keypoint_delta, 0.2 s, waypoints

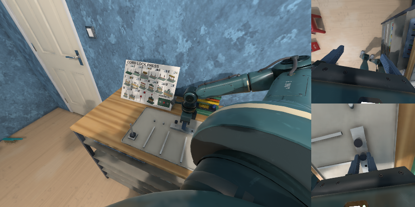R 161 493 426, 0 100 0, 37 -1 93, 21. L -448 282 -38, -14 98 11, 62 0 79, 110. Base. Head -42 38. Camera 1358, 0 62 79, 100 0 0

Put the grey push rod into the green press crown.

R500491500508500519492500481 B500500500 E500500
